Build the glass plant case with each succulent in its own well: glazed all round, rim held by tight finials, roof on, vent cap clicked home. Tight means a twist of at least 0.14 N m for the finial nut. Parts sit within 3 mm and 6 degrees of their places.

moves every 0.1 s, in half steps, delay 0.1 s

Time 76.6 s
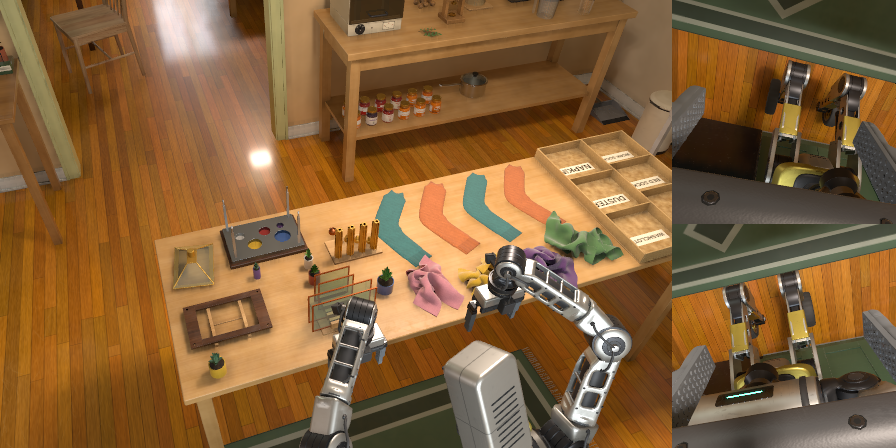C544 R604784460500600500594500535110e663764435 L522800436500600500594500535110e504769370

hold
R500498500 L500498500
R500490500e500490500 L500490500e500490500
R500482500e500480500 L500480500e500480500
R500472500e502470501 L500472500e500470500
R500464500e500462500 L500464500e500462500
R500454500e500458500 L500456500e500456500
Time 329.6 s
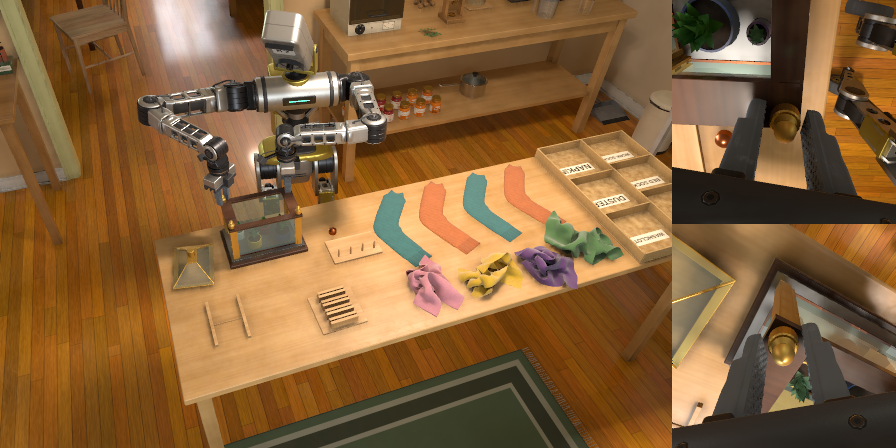C544 R415819606500600501539500592028e357758648 L468819625500600499475501597028e540762636

R500500500500392500500 L500500500500392500500
R500502500500394500500 L500500500502394500500
R500500500500394500500 L500500500500394500500e496488501
R500500500500392500500e498498502 L500500500500392500500
R500500500500392500500 L500500500500392500500
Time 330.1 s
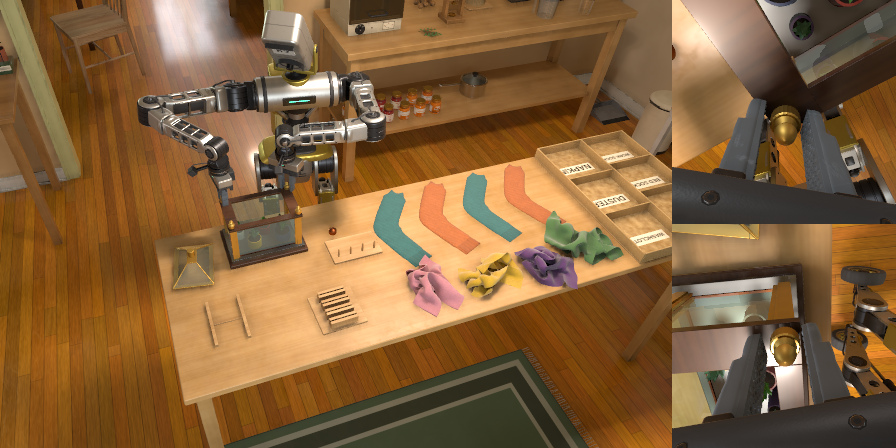C544 R415819606499600500445500584028e357758648 L468819625501600499406501533028e539761636

R500500500502394500500 L500500500500392500500
R500500500502394500500 L500500500500394500500
R500500500500392500500e498496502 L500500500500394500500
R500500500500392500500 L500500500500392500500
R500498500500394500500 L500500500498392500500e500486502
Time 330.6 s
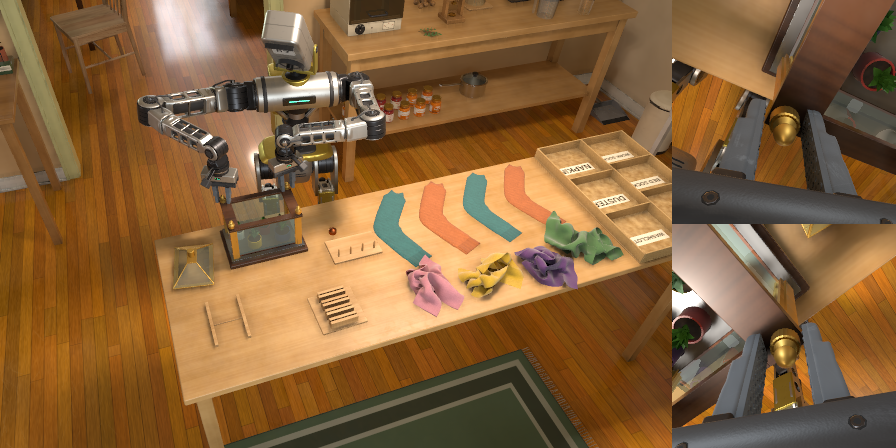C544 R415819606500600500400500501028e357758648 L468819625501600501420501440028e539759636

R500500500500420500500 L500500500500420500500
R500500500500462500500 L500498500500462500500
hold
L500500500
R500500500500500500472 L500500500500502500472
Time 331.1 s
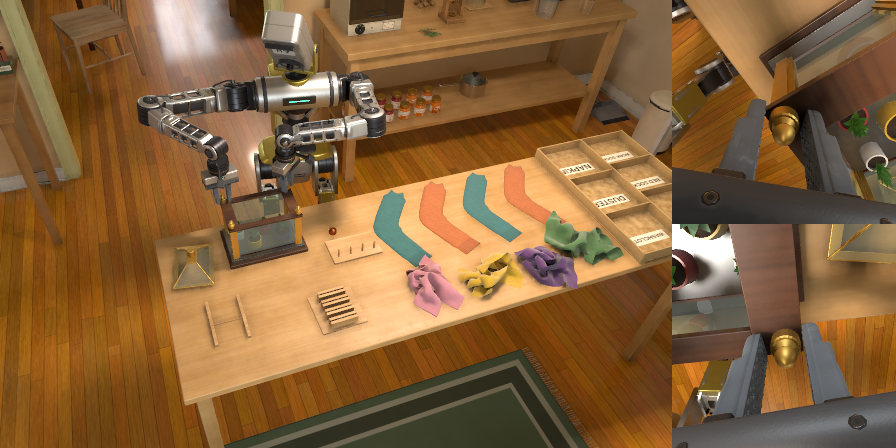C544 R415819606500600500410500456028e357758648 L468819625501600500456501410028e539757637

hold
hold
hold
R500500500500502500500
R500500500500528500500 L500500500500528500500
R500500500500570500500 L500500500500570500500
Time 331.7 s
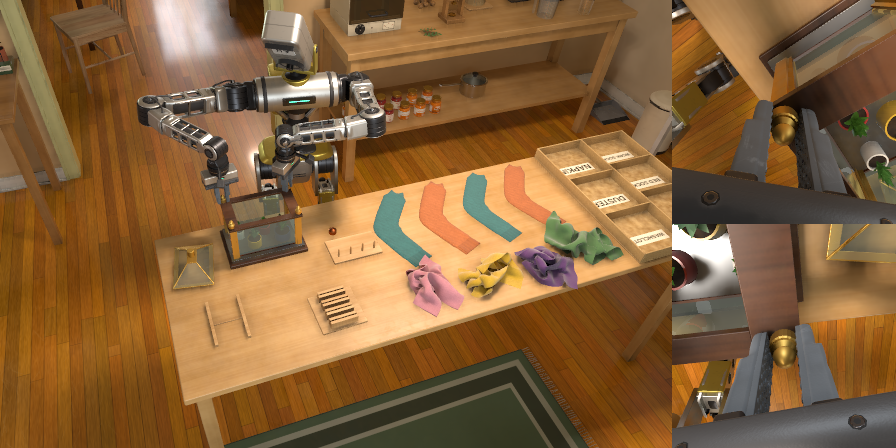C544 R415819606500600500409500458019e357758648 L468819625500600500454501411019e539757637

R500500500500598500500 L500500500500598500500
R502500502500606500500e502494500 L500500500500606500500e500506498
R502500502500606500500 L500500502500606500500
R502500502500606500500 L500500502500606500500
R502500502500608500500 L502500502500608500500
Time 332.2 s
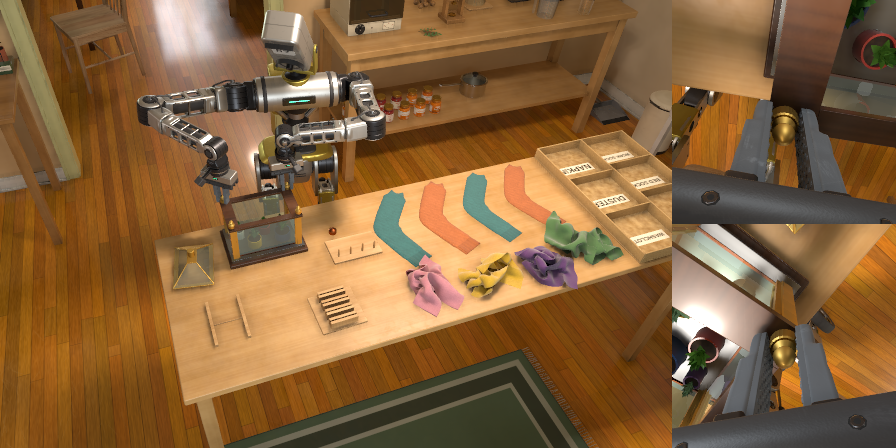C544 R415819606499600500410499544019e357758648 L468819625501600500402500480019e539759636

R502500502500608500500e502496500 L502500502500608500500e498504498
R502500502500606500500 L502500502500608500500
R502500502500606500500 L502500502500608500500
R504500499500608500500 L502500502500608500500
R504500499500608500500e502494498 L504500501500606500500e502502502
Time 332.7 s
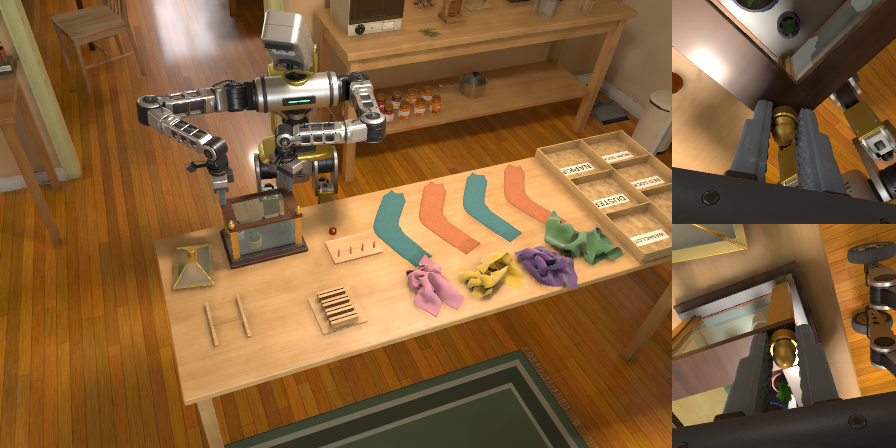C544 R415819606500600501487499599019e357758648 L468819625500600499430500571019e539761636

R504500499500606500500 L504500501500606500500
R504500499500606500500 L504500501500608498500
R504500499500608500500 L504500499500608498500
R504500499500608500500e502496500 L504500499500608498500e500502498
R504500497500608500500 L504500499500606500500
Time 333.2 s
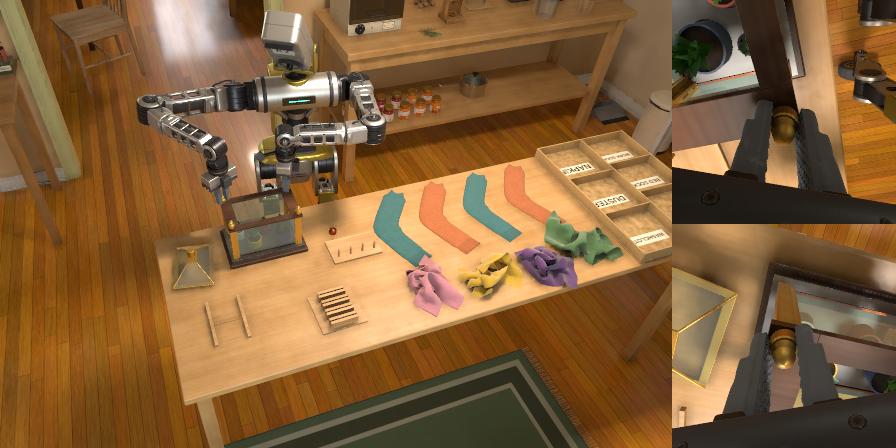C544 R415819606500600501575499566019e357758648 L468819625499600500520501598019e539763636

R504500497500606500500 L504500499500606500500
R504500497500606500500 L504500499500608498500e500500500
R504500497500608500500 L504500497500608500500
R502500498500608500500e502494500 L504500497500608500500
R502500498500606500500 L504500497500606500500
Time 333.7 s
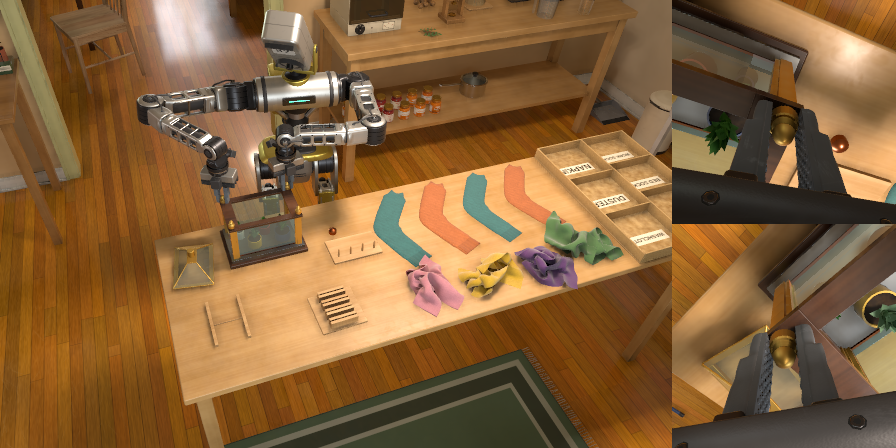C544 R415819606501600500596499474019e357758648 L468819625499600500593501538019e540764636

R502500498500606500500 L502500498498606500500
R502500498500608500500 L502500498498608500500e500498500
R502500498500608500500 L502500498500608500500
R502500498500608500500 L502500498500608500500
R500500498500608500500e502494500 L502500498500606500500
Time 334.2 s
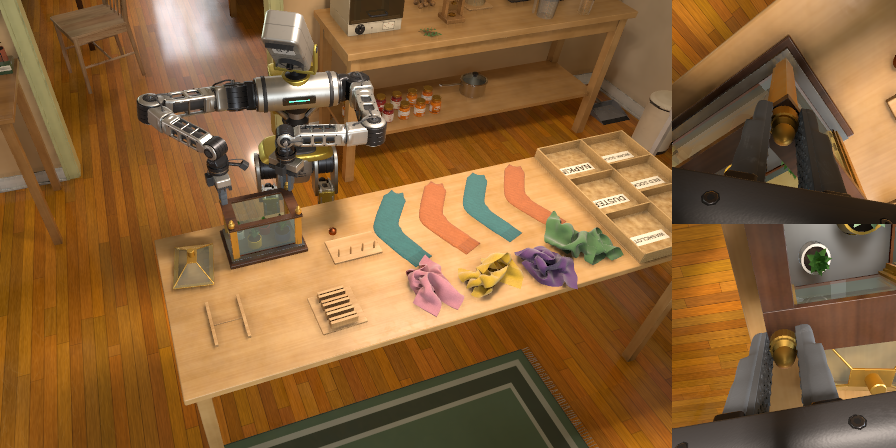C544 R415819606501600500532500405019e357757648 L468819625500600501583501444019e539765636

R500500498500606500500 L500500498500606500500
R500500498500580500500 L500500498500580500500
R500500500500538500500 L500500498500538500500
hold
hold
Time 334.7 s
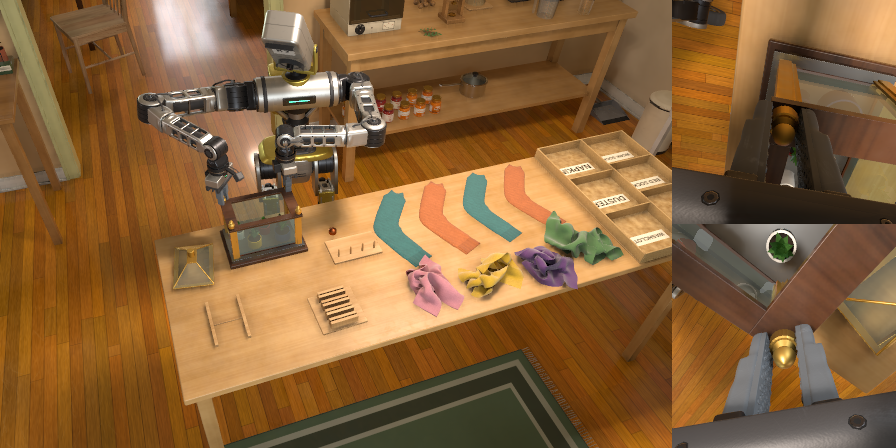C544 R415819606500600499467499405019e357756648 L468819625500600501531500405019e539766636

R500500500500500500514 L500500498500500500515
R500500500500500500509 L500500498500500500509
hold
hold
R500500500500490500500 L500500502500490500500
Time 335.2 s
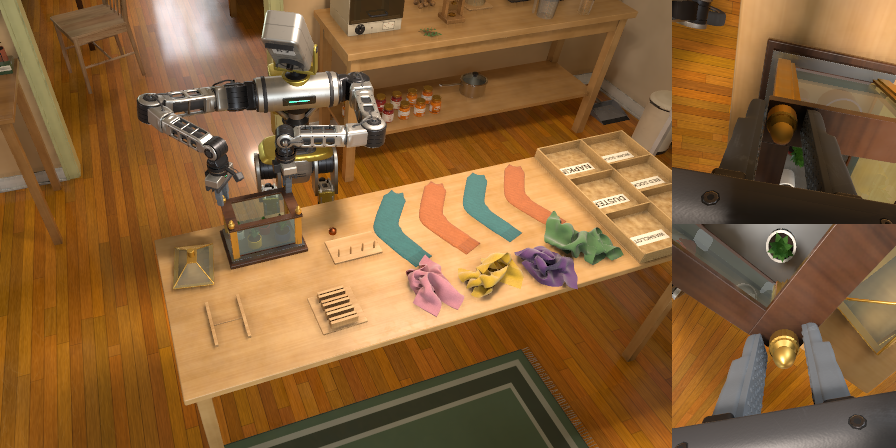C544 R415819606500600499467500405028e357756648 L468819625500600501531500405028e539766636

R500500500500452500500 L500500502500452500500e504492501
R500500500500414500500e500500500 L500500500500414500500
R500500500500396500500 L500500500500396500500
R500500500500394500500 L500500500500392500500
R500502500500392500500 L500502500500392500500
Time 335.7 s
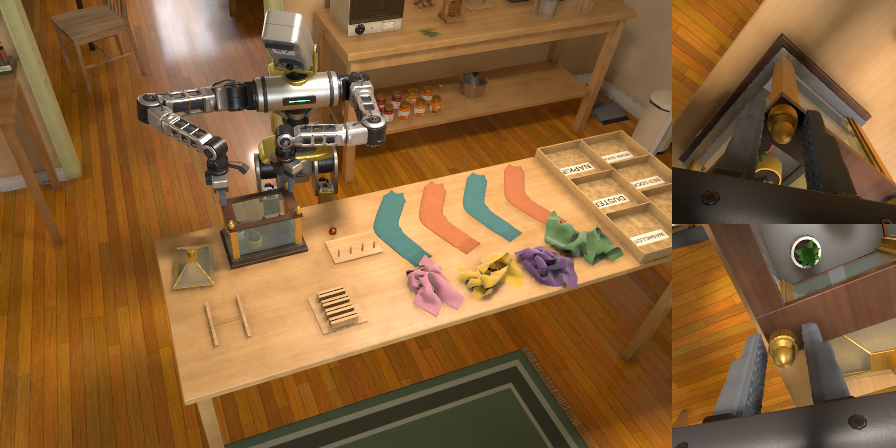C544 R415819606501600500528500404028e357757648 L468819625500600500580500441028e539765636

R500500500500392500500e500500500 L500500500500394500500
R500500500500392500500 L500500500500394500500
R500500500500394500500 L500500500500392500500e498490500
R500500500500394500500e500498500 L500500500500392500500
R500500500500392500500 L500500500500392500500
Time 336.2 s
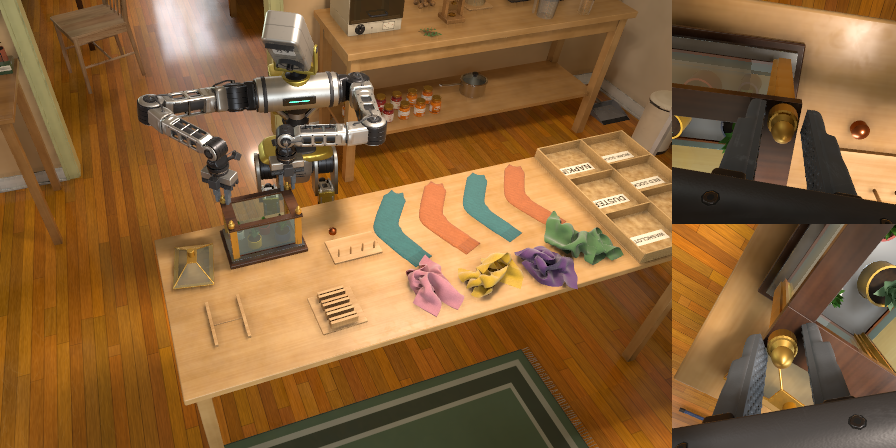C544 R415819606500600501595500470028e357757648 L468819625499600500594501534028e540764636

R500498500500392500500 L500500500500394500500
R500500500500394500500 L500502500500394500500
R500500500500394500500e500498500 L500500500500392500500
R500502500500392500500 L500500500500392500500
R500500500500392500500 L500500500500394500500e498490500
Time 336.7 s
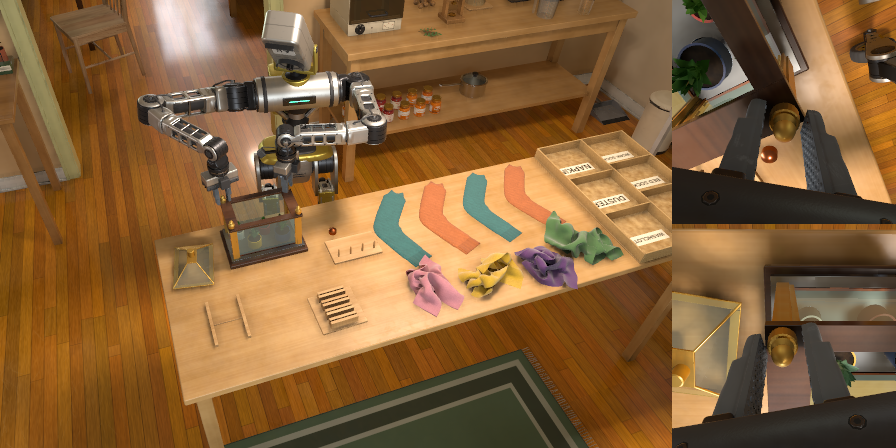C544 R415819606500600501578500563028e357757648 L468819625500600499524501597028e540763636

R500500500500392500500 L500500500500394500500
R500500500500394500500 L500500500500392500500
R500500500500394500500e500500500 L500500500500392500500
R500500500500392500500 L500500500500392500500
R500500500500392500500 L500500500500394500500
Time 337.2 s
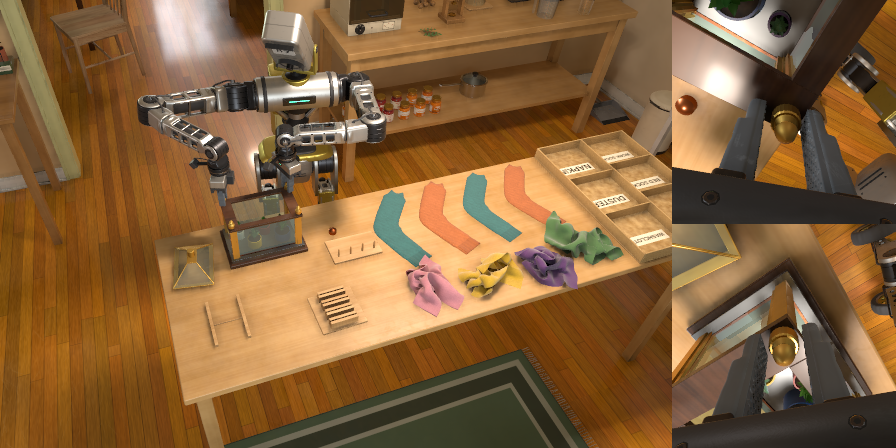C544 R415819606499600500491500600028e357758648 L468819625500600499433501574028e539762636

R500500500502394500500e500498500 L500500500500394500500e498490500
R500500500502394500500 L500500500500392500500
R500500498500392500500 L500500500500392500500
R500500500500402500500 L500500500500402502500
R500500500500440500500 L500500500500440502500
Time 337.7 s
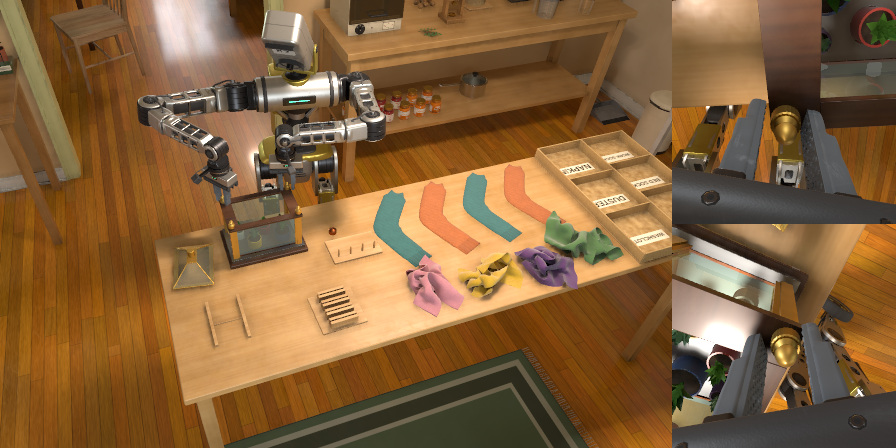C544 R415819606499600500412499548028e357758648 L468819625501600500401501486028e539760636

hold
hold
R500500500500500500472 L500500500500500500472
hold
hold
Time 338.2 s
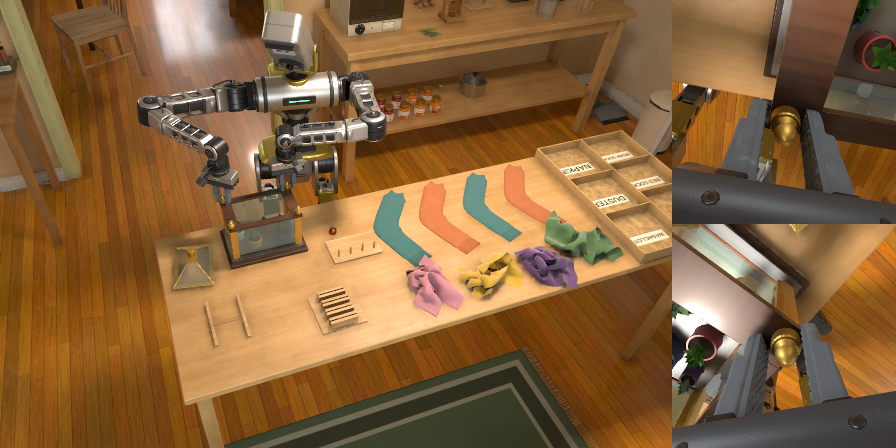C544 R415819606499600500405499532019e357759648 L468819625500600500405500468019e539760636

hold
hold
R502500500500528500500 L502500500500528500500e498494500
R502500500500570500500e500494500 L502500500500570498500
R502500500500598500500 L502500500500600498500
R502500500500606500500 L502500500500608500500
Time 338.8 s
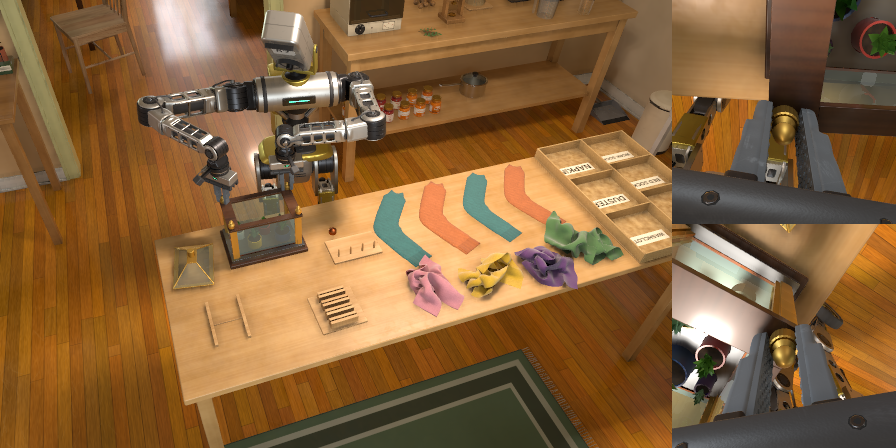C544 R415819606499600500415499553019e357758648 L468819625500600500400500491019e539760636

R502500500500608500500e500498500 L502500502500606500500
R502500500500608500500 L502500500500606498500
R502500500500608500500 L502500500500608498500
R502500500500608500500e500496500 L502500500500608500500e498500500
R502500500500608500500 L502500500500608500500
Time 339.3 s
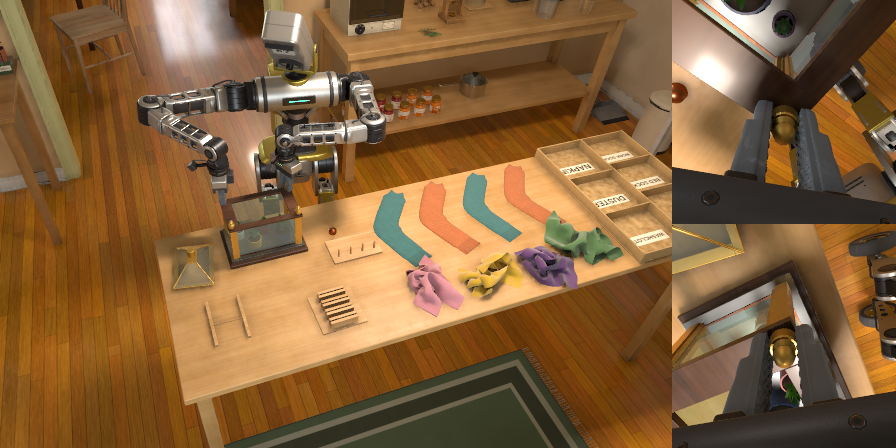C544 R415819606500600501497499600019e357758648 L468819625500600500437500578019e539762636

R502500500500606500500 L502500500500608500500
R502500500500606500500 L502500500500606500500
R502500500500608500500e502496500 L502500500500606500500
R502500500500608500500 L502500500500608500500
R502500500500606500500 L502500500500608500500e500500500
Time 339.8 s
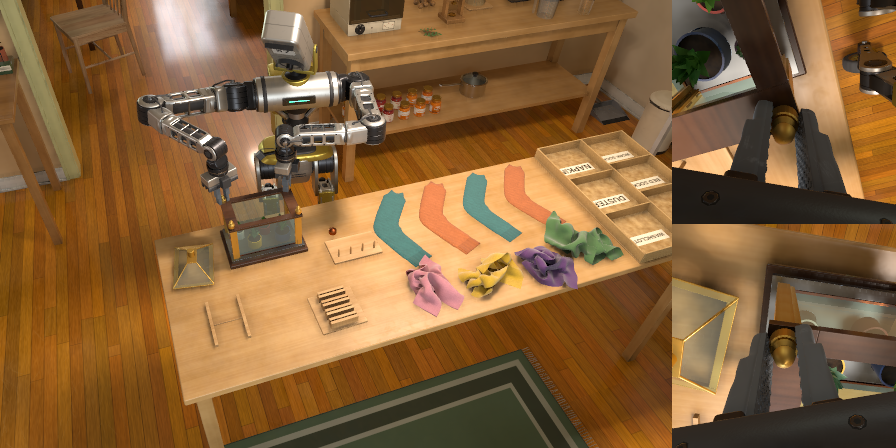C544 R415819606500600501581499558019e357758648 L468819625500600500530500596019e539764636

R502500500500606500500 L502500500500608500500
R502500498500608500500 L502500498500608500500
R502500498500608500500e502494500 L502500498500608500500
R502498498500608500500 L502500498500608500500e500500500
R502498498500608500500 L502500500500610502500
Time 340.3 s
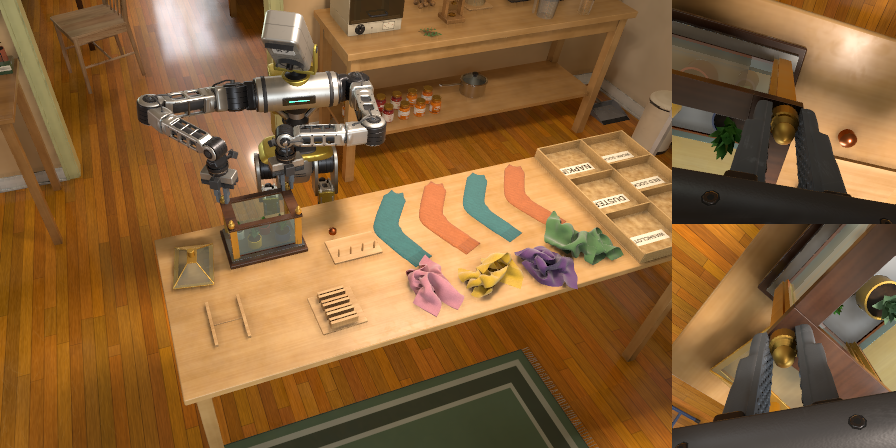C544 R415819606501600500594499466019e357757648 L468819625500600500596500529019e539765636

R502498500500610500500 L500500502500610500500
R502500502500610500500 L502500502500610500500e500500500
R502500500500610500500 L502500500500608500500
R502500498500608500500 L502500498500608500500
R500500498500608500500e502494500 L502500500500610500500
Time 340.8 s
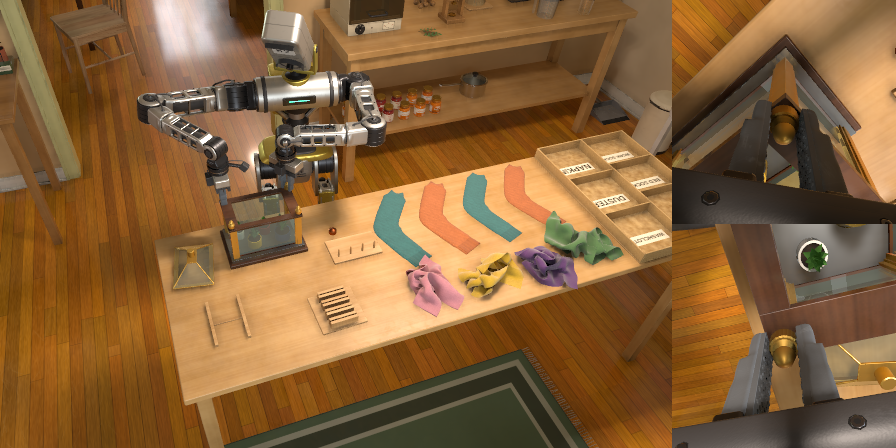C544 R415819606500600500524500403020e357757648 L468819625500600500577500436020e539765636

R500500498500582500500 L502500500500582500500
R500500500500540500500 L500500500500538500500
L500500498500510500500
R500500500
R500500500500500500515 L500500498500500502514
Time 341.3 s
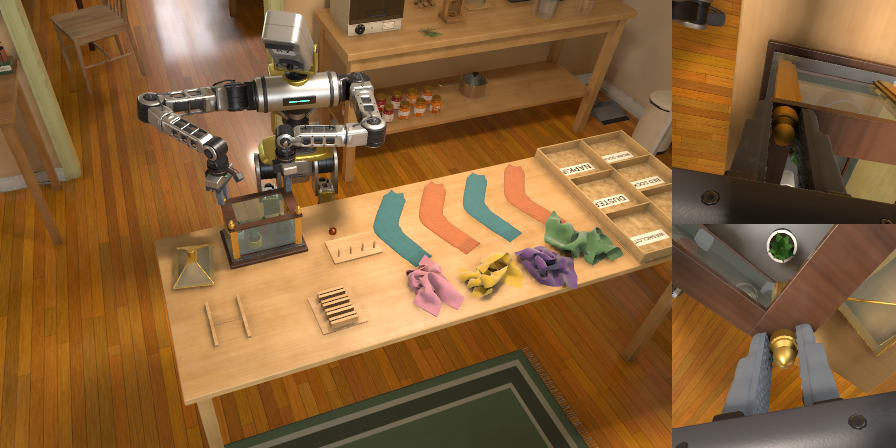C544 R415819606500600500468500405019e357756648 L468819625500600500531500405019e539766636

R500500500500500500514
hold
hold
hold
R500482500 L500484500
R500454500500498500500 L500456500
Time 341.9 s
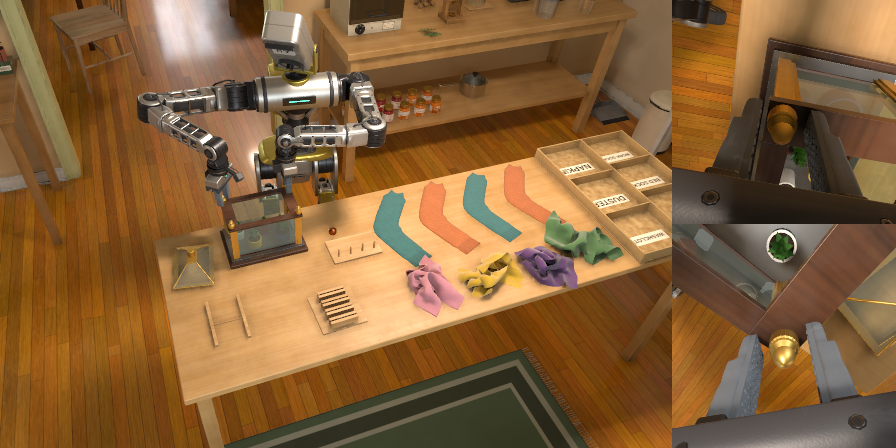C544 R415819606500600500468500405033e357756648 L468819625500600501531501405033e540766636

R503440495498476500500 L502442498500478500500e498460502
R503444487500442500500 L502444491500444500500
R506454482500416500500 L505456483500418500500
R508466480500404500500 L506468480500404500500
R508474480500398500500e515484485 L506476482500400498500
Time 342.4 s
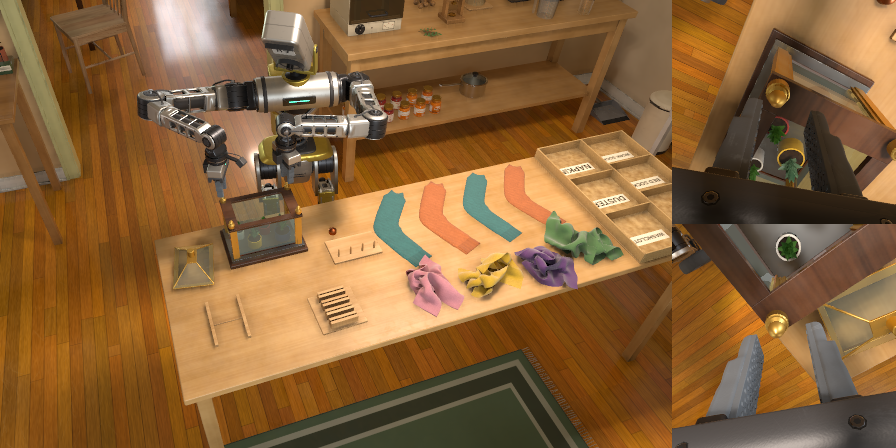C544 R416806604501600499504499400033e358753648 L469807623499600500562501421033e540758637

R508476478500396500500 L506480482500398498500
R508476478500398500500 L506480482500398500500e501476504
R506480480500398500500 L506480482500400500500e503476505
R508482480498398500500 L506480480500400500500e503478505
R508486480498396500500 L506482482500398500500e501482504
